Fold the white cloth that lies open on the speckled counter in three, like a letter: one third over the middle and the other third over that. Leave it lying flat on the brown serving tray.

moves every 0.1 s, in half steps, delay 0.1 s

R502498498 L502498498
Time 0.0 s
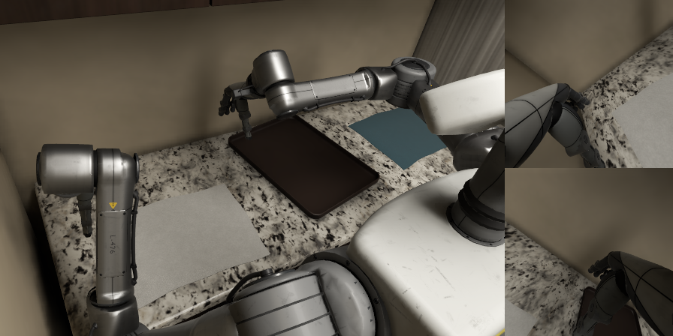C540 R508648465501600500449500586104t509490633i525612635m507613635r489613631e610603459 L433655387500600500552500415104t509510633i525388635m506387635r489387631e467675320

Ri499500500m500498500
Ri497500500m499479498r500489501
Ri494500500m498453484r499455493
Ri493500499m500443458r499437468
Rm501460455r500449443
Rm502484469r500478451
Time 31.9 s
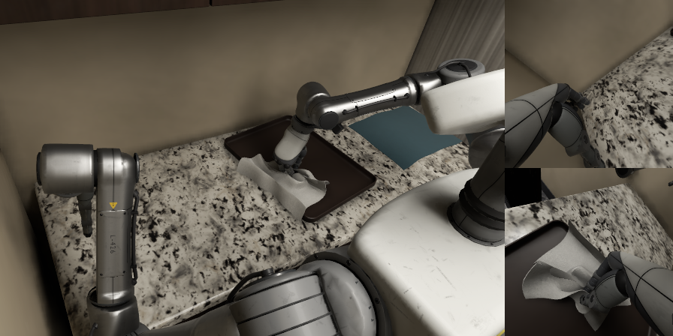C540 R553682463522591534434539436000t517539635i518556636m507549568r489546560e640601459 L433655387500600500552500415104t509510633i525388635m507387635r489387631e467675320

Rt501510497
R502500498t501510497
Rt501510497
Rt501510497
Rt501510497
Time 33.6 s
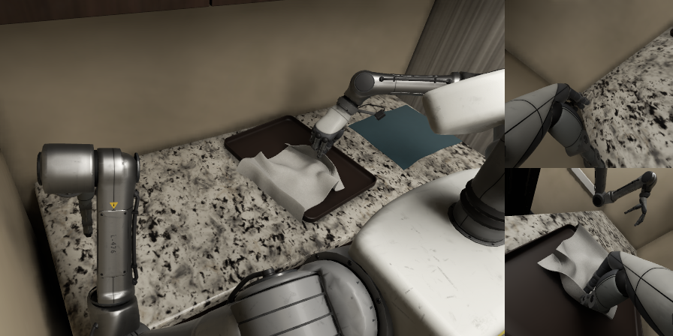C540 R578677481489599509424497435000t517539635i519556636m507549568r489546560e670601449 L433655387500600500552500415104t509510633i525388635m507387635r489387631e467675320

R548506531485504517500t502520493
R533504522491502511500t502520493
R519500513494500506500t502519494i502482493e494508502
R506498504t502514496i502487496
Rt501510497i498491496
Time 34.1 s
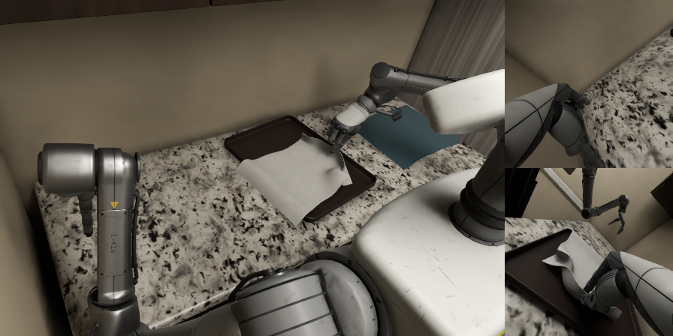C540 R588678488477597498424481438000t517540635i524555636m507549568r489546560e672605447 L433655387500600500552500415104t509510633i525388635m507387635r489387631e467675320

Rt501511497i495491496
Rm500500501
Rt501512497
Rt501511497
Rt501511497
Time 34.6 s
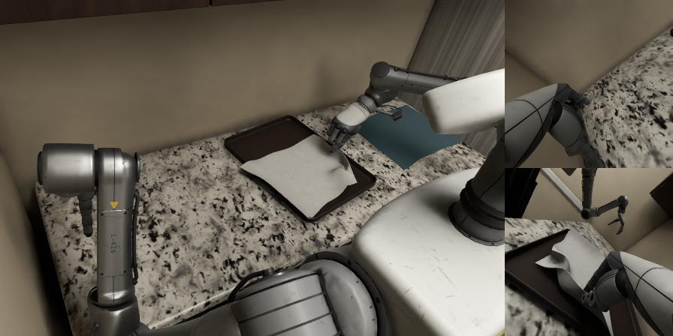C540 R588678488477597498424481438000t517540635i518556636m507549568r489546560e671605447 L433655387500600500552500415104t509510633i525388635m507387635r489387631e467675320

Rt501511497
Rt501511497
Rt501511497
hold
Rt501511496
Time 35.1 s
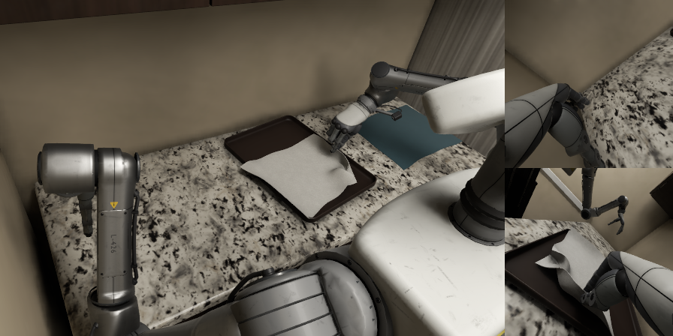C540 R588678488477597498424481438000t517540635i518556636m507549568r489546560e671605447 L433655387500600500552500415104t509510633i525388635m507387635r489387631e467675320

Rt501511496
Rt501511496
hold
hold
hold
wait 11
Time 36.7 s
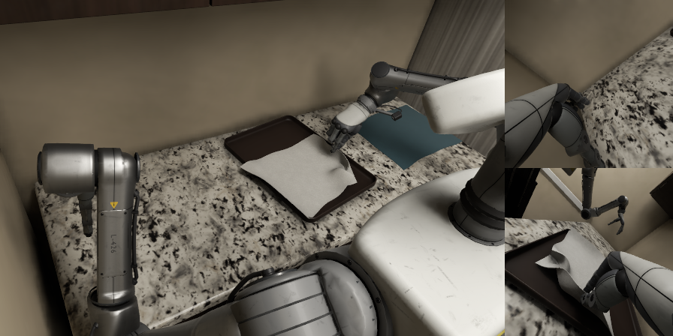C540 R588678488477597498424481438000t517540635i518556636m507549568r489546560e671605447 L433655387500600500552500415104t509510633i525388635m506387635r489387631e467675320

R503498488500504500500
R509498479500508500500
R510498473500512500500
R508498473500512500500
R503500482500508500500
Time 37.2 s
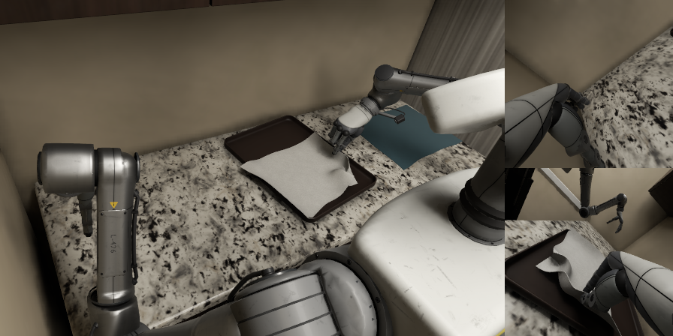C540 R589678484477597500420481443000t517540635i518556636m507549568r489546560e677603444 L433655387500600500552500415104t509510633i525388635m506387635r489387631e467675320

R502500492
hold
hold
hold
hold
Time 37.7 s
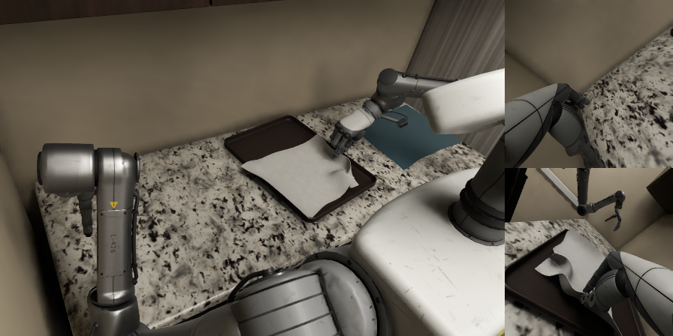C540 R589679483477597500419481445000t517540635i518556636m507549568r489546560e678602444 L433655387500600500552500415104t509510633i525388635m507387635r489387631e467675320

hold
hold
hold
hold
hold
